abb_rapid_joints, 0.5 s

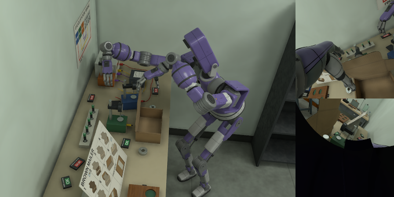R joints 114 50 -40 48 93 -105 -53, 572 -390 186, -9 8 -99, 54 84 2, 64, tips 15 8 125, 21 87 126, 4 87 125, -13 88 121. L joints 141 17 -64 93 74 -96 51, 517 -41 344, 11 -2 -99, -92 37 -11, 96, tips 15 12 123, 21 -106 124, 4 -106 125, -13 -107 122. Torso joints 359. Base. Camera 1360 1159 1425, -45 -64 -62, -84 54 5
T_ROB_R: MoveAbsJ [114.2,50.0,-40.3,48.3,93.2,-104.9,-53.3], vmax, fine, tool0;
T_ROB_R: g_MoveTo 63.7;
T_ROB_R: Set_thumb [14.9,8.1,124.6];
T_ROB_R: Set_index [21.0,86.5,125.5];
T_ROB_R: Set_middle [4.0,87.0,125.2];
T_ROB_R: Set_ring [-12.5,87.7,121.5];
T_ROB_L: MoveAbsJ [141.0,17.3,-64.0,92.9,74.3,-95.9,51.5], vmax, fine, tool0;
T_ROB_L: g_MoveTo 96.0;
T_ROB_L: Set_thumb [15.0,12.0,123.1];
T_ROB_L: Set_index [21.1,-105.7,124.2];
T_ROB_L: Set_middle [4.0,-106.3,125.3];
T_ROB_L: Set_ring [-12.5,-106.9,121.6];
Set_torso [359.2];
Set_base [0.0,0.0,0.0];

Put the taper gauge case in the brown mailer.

T_ROB_R: MoveAbsJ [105.7,54.2,-38.3,59.6,94.7,-98.0,-48.5], vmax, fine, tool0;
T_ROB_R: g_MoveTo 65.3;
T_ROB_R: Set_thumb [14.8,6.6,124.9];
T_ROB_R: Set_index [21.0,87.2,125.5];
T_ROB_R: Set_middle [4.0,87.3,125.3];
T_ROB_R: Set_ring [-12.6,88.3,121.4];
T_ROB_L: MoveAbsJ [141.2,17.1,-63.9,92.6,74.4,-96.3,51.6], vmax, fine, tool0;
Set_torso [357.8];
Set_base [0.4,-0.2,0.0];
